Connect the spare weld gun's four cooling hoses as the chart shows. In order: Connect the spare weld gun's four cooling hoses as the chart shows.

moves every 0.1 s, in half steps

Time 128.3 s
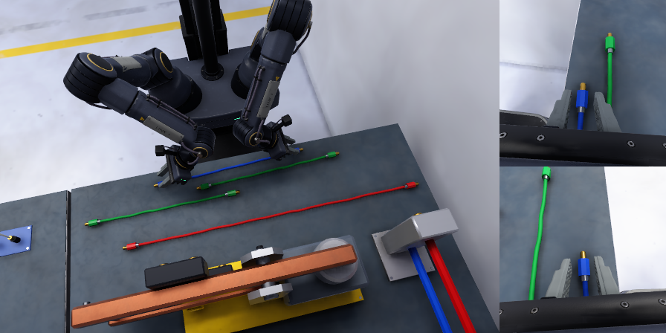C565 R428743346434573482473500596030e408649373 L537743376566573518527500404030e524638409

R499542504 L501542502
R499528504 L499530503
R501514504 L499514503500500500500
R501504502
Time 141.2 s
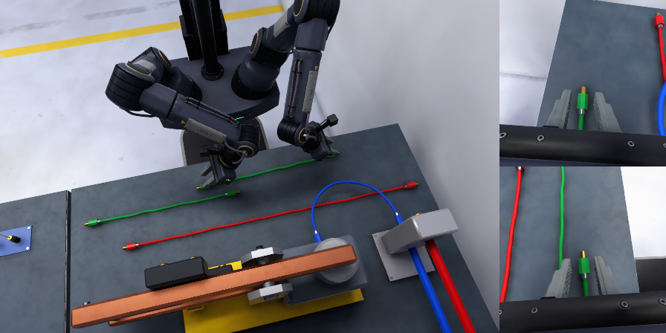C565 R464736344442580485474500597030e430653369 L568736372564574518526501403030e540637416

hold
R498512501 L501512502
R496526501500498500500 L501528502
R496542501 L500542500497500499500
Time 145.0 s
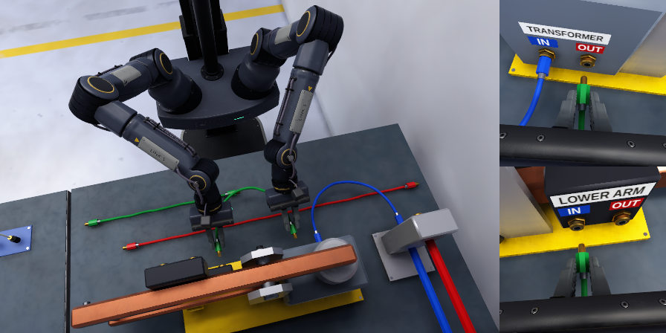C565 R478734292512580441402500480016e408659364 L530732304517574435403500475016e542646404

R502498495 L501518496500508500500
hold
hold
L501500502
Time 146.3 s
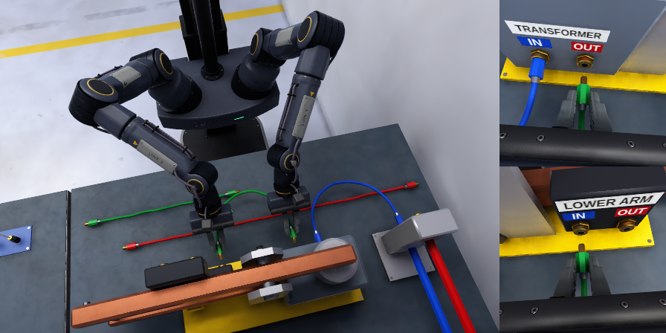C565 R478734290514580442403500477016e407660364 L531734302515574435402500478016e543647403

R502498493 L502494493
R501496491 L502494493
R501496491 L502494493
R503498490 L501496491
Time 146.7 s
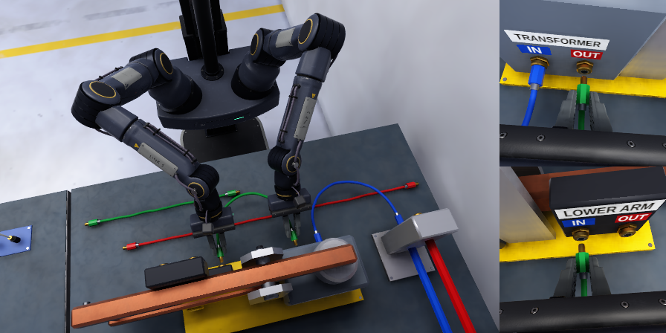C565 R479733288513580442402500478016e408661363 L531733300515574435402500478016e544648402

R503498490 L501496491
R501498491e501514491 L503496490
R502498493 L504498492
R501498491 L502500493498500501500
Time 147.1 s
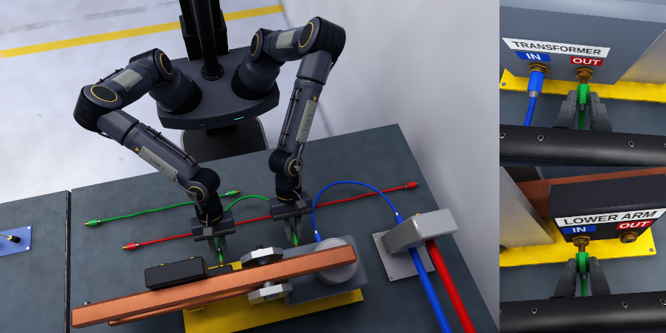C565 R480733286513580442402500478016e409663361 L532733298514574435402500478016e544649401

R503498490 L501498491
R502500489 L502498489
R504500486497500499500 L504498486
R503500484 L503500484497500499500
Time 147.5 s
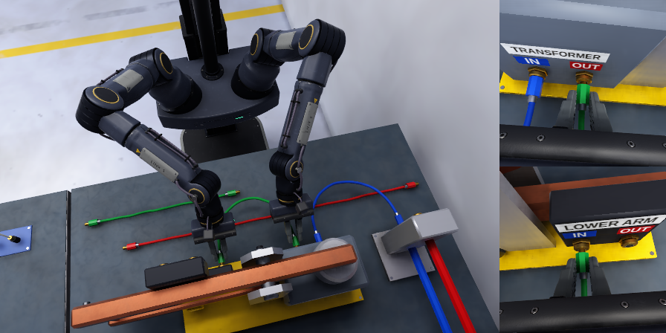C565 R480733284513580442402500478016e410664361 L532733296514574435403499478016e544651400

R504500486496498499500 L504500486496500499500
R504500482 L504500482
R505500479495500498500 L505500479496502499500
R506500475495500498500 L506500475
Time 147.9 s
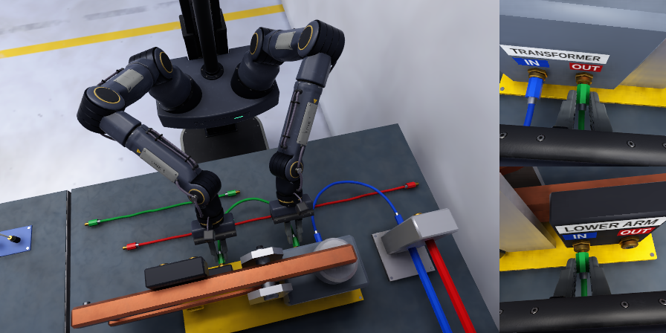C565 R480733284513580441402500478016e410665360 L532733296514574434402500478016e544651399

R507500472 L505500473
R505500473 L505500477496500499500
R502500499497500499500 L501500497497500499500
hold
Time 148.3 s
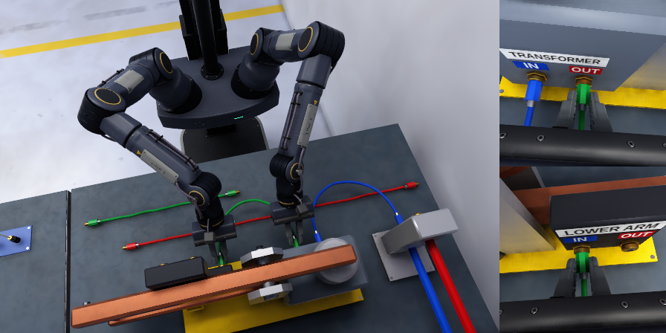C565 R480733283513580441402500478016e411665360 L532733295515574434402500478016e544652399

hold
hold
hold
hold
R499498504496500499500 L499500503496500501500
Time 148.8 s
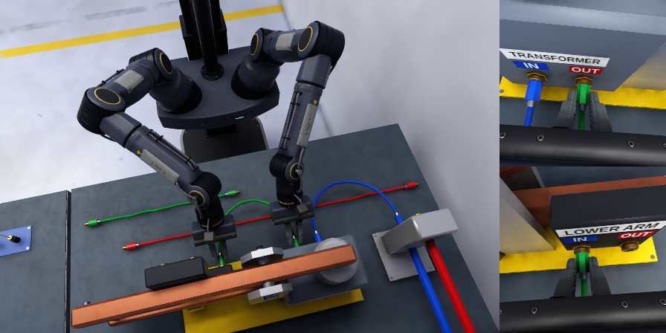C565 R480733283513580441402500478016e411664360 L532733295515574434402500478016e544651399

R498498511497500499500 L497498510499500503500
R496496514 L498498511
hold
L498498511
hold
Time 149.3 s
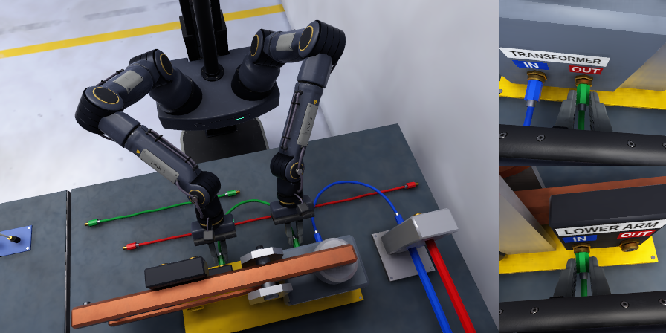C565 R480733283514579440403500478016e410663361 L532733295514573433402499478016e544650400

R498496511501500502514 L498498511500500500514
R498496507 L498498507
R499496503500500500500 L499498503
L500498500
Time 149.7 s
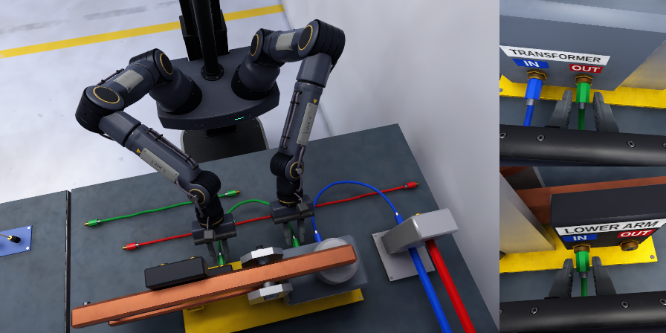C565 R480733284514579440403500478030e410663361 L532733296514573433402499478030e544650400

hold
hold
hold
hold
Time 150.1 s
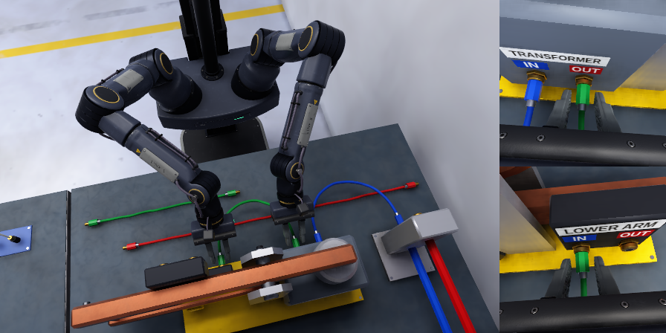C565 R480733283514579440403500478030e410663361 L532733295514573433402499478030e544651399

hold
R496484512500506500500 L498482513499494498500
R488468521500514500500 L496466525499486498500
R464456531498528501500 L488452538500472500500
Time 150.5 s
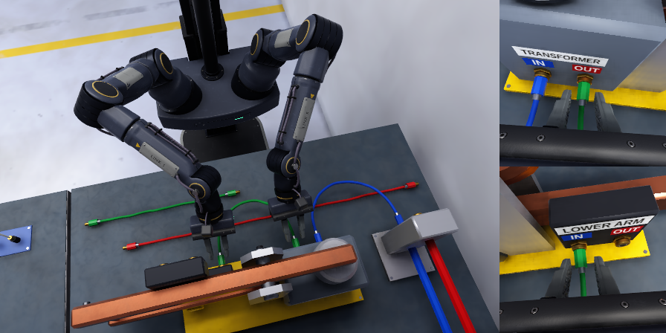C565 R478729286509579439401500485030e410661363 L532729298519573434404499471030e542648401

R438460534498540501500 L482452545502460499500
R406474528498546501500e477466531 L472460546504452499500
R385492521498550501500e469474528 L465474544504450499500
R375506518498550501500e471480525 L459488540503450501500
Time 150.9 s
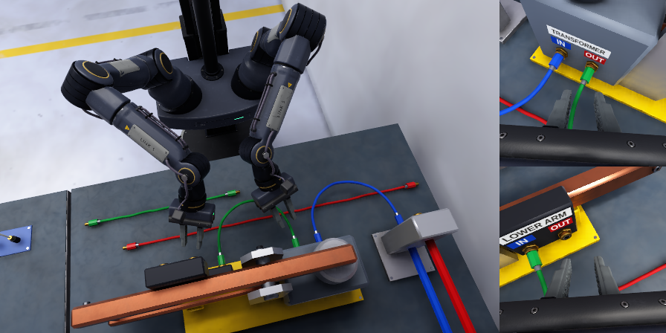C565 R457725291487578438402500520030e406652370 L525721307540574446420500440030e532643404

R371512519498552501500e472484523 L455492541501448502500
R368516523499552503500 L452496544503448501500
R371516526499550503500 L447496544503448501500
R375516529499550503500 L446496546503450501500
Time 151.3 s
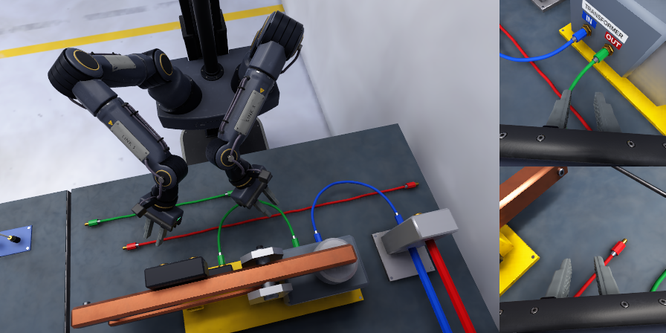C565 R429728296464577446417500555030e399649376 L514721316556576466449500414030e519645400

R375516531499550503500 L442496548500450500500
R377516536499550503500e472500512 L437496551500448500500
R378516540498552501500 L434500553501448502500
R382516543499552503500 L431514552501450504500
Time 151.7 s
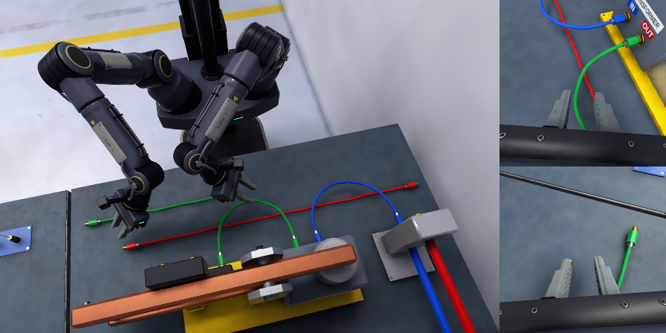C565 R405732303448576460439500580030e394648379 L502720326564576487480500402030e505649396

R383516547499552503500 L427530551501448502500e445548468
R401514543499546503500 L430548548501454502500
R420510537501538502500 L440560540501462502500
R448506527501526502500 L459556529501472502500
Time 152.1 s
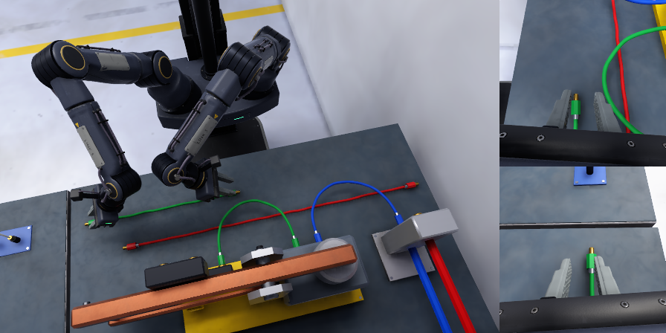C565 R381736312436575482473500596030e390648381 L486732336563577511518500402030e494659390

R468504518501516502500 L476544517501484502500
R488500508500508500500 L491522510500494500500
hold
hold
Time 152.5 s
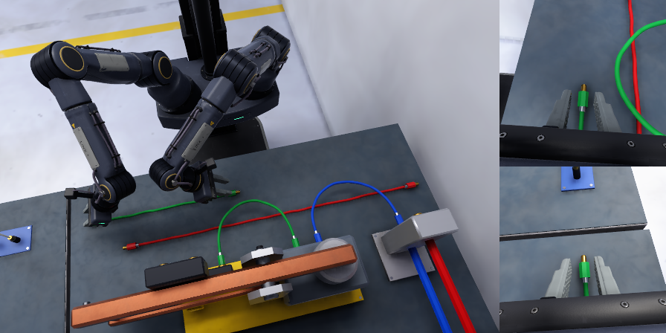C565 R378736313435575486478500598030e389648381 L483736338562577514522500402030e491663388

L503498501
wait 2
L503498503
R503496503 L505498502
hold
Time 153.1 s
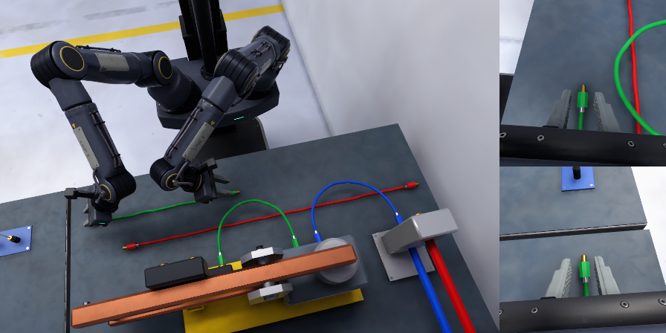C565 R378736313435575485478500597030e389648381 L484736338562577514522500402030e492663388

R503498501
hold
hold
R501512504 L501512502
R501528504498500501500 L503528501499498503500
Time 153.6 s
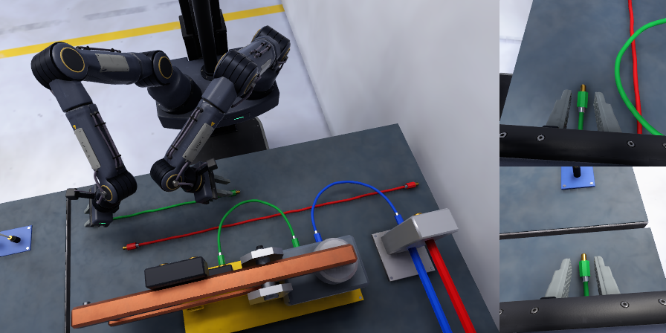C565 R379737313435575485478500597030e389649380 L484737338562577514522500402030e492663388

R501542502 L503544501
R501546504e495526474 L503550501
R501540504 L501542502
R501526504 L501526502
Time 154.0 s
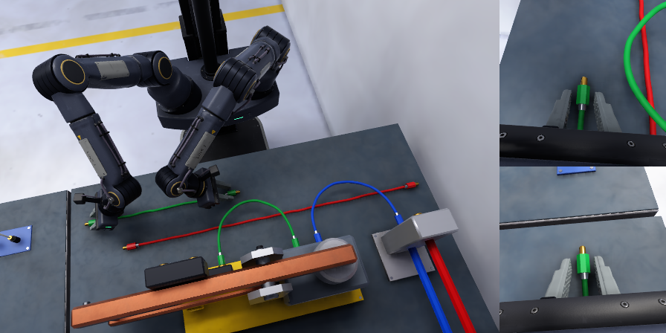C565 R378748313435574485478500597030e389653376 L484748337561578515523500403030e491667386

R501512504 L503512503
L503502503
hold
R501498502500500500470 L501500502500500500470
hold
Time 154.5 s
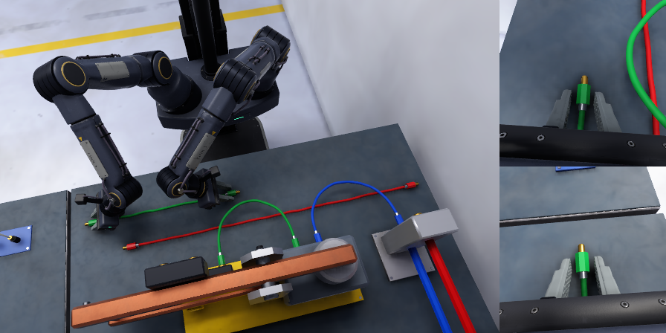C565 R378749314435574485478500597030e389654375 L484749337561578514523500403030e491668385

hold
hold
hold
hold
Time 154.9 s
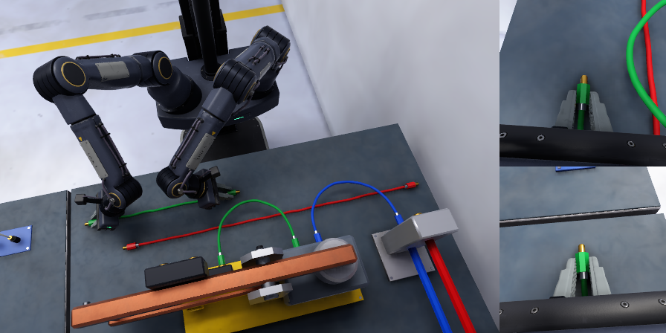C565 R378749314435574485478500597016e389654375 L484749337561578515523500403016e491668385

hold
hold
R506482500500494500500 L499480498498506501500
R511464494500486500500 L497458491498514501500
R516450484498476501500 L494436477500528500500e505478513
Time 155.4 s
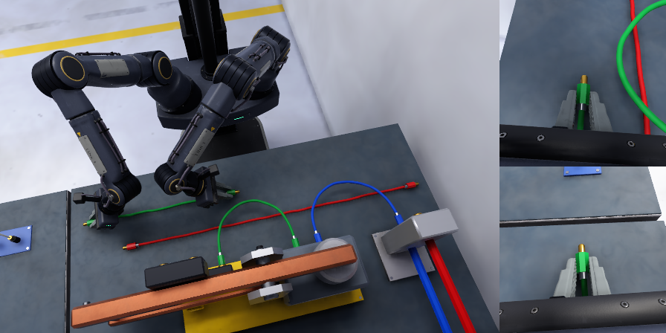C565 R379744312436574480471500596016e389652377 L484743336562578510516500401016e491666387

R522448473500466500500 L490418459500540500500
R528446465500456500500 L487408445501548502500
R530446460500452500500 L487408439501552502500
R532450459500452500500 L486418437500552500500
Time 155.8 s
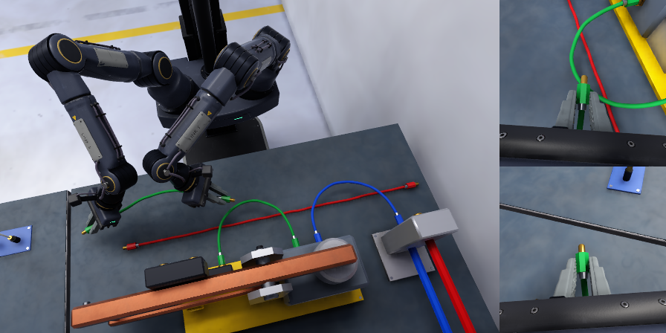C565 R385733304446574461442500581016e388646384 L481724323561578488480501402016e492660390

R537450460498452501500 L482428436498552501500
R540450463498452501500 L476446438498552501500
R541452467500452500500 L473464442498552501500
R542452468500452500500 L469480441498554501500
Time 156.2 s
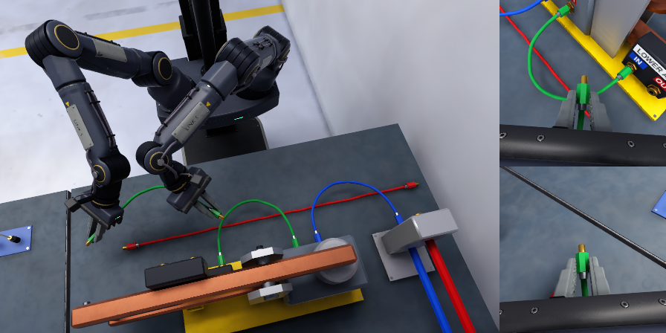C565 R394723296463574444417500555016e387642391 L475714309551578465443500418016e493657392

R543452472499454498500 L468492444500554500500
R549452477499452498500e484496520 L465504449500552500500
R550452478500452500500e482500515 L461516450498554501500
R547456477500452500500 L460532452498554501500
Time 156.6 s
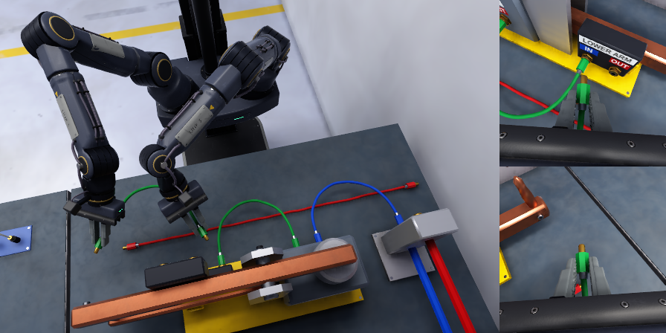C565 R404713290485574435403500522016e384641395 L467716298534578447415500447016e495659390

R545464478500454500500 L465546455499550503500e525524474
R537474479498460501500 L475564460501544502500
R526486478498468501500 L487574469500534500500
R516494484500478500500 L493562479500522500500
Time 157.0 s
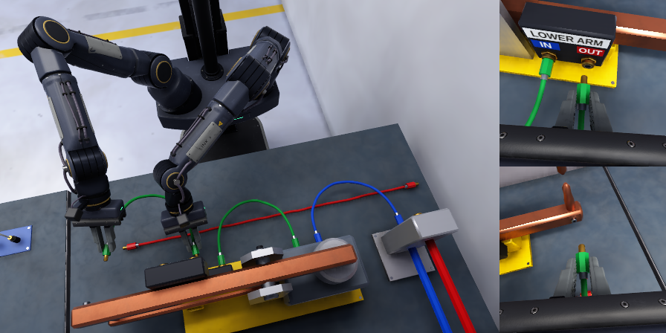C565 R411709285504574433400500495016e380643395 L462730289517578440403501474016e499664385

R507498491500488500500 L500544489500512500500
L503520497499506503500
hold
L503498503500500500500
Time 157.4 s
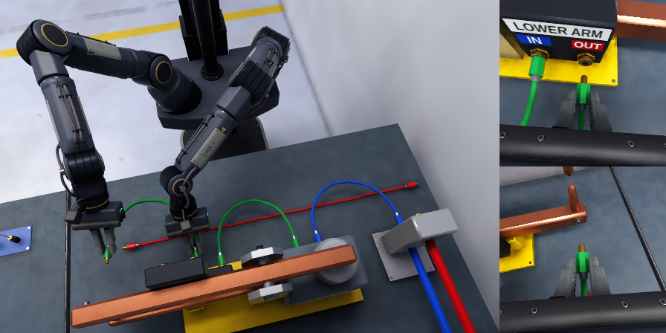C565 R411709284506574433400500492016e379645394 L462734288514578439403500478016e501666383

hold
hold
R503498501 L502496499
L502494495498502501500
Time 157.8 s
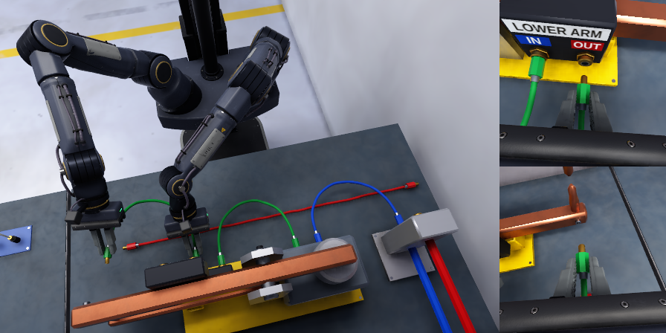C565 R411709284506574433400500492016e379645393 L462734287514578439402500478016e500667383

L504494492
L504494492
L504496494
L504496492
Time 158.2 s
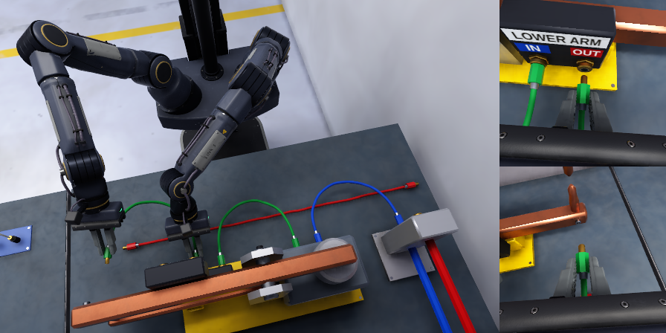C565 R411709284506574433400500492016e379645393 L463734285513578438402500479016e501668382

L504496492
L504498492
L504498492
L504498492
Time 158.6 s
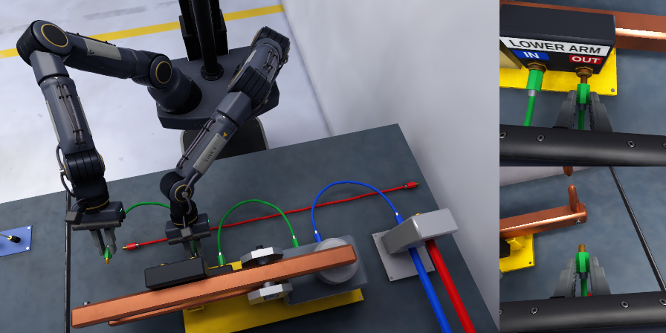C565 R411709284506574433400500492016e379645393 L463734283513578439402500478016e500670381

L504498494
L504500492
L503500490
L504500488497500499500
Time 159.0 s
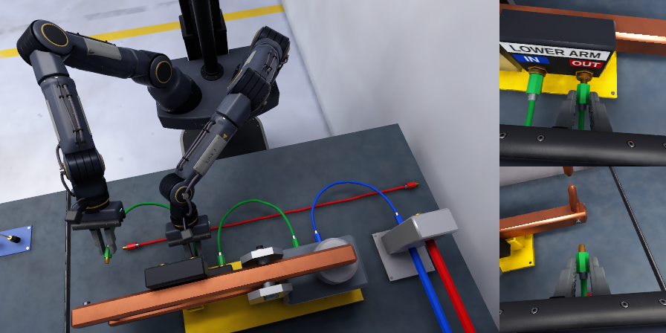C565 R411709284506574433400500492016e379645393 L464733281514578439402500478016e500671381

L505502485
L504500486
L505502483496502501500
L506502481
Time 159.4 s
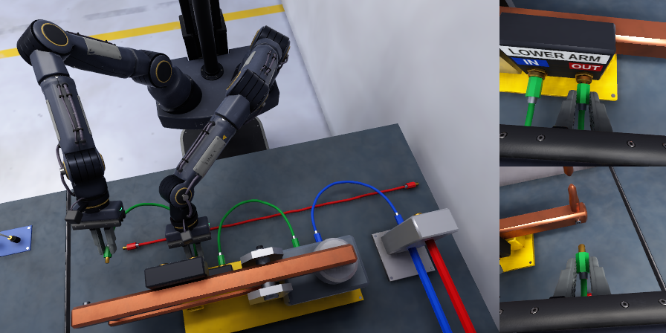C565 R411709284506574433400500492016e379645393 L464733281514578439403500478016e499673380

L507502477
L507502477496500499500
L503500501498500501500
hold
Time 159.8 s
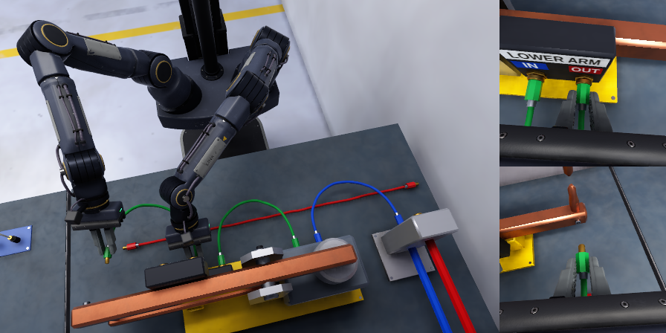C565 R411709283506574433400500492016e379645393 L464733280514577438402500478016e499673380

hold
L502500499
hold
hold
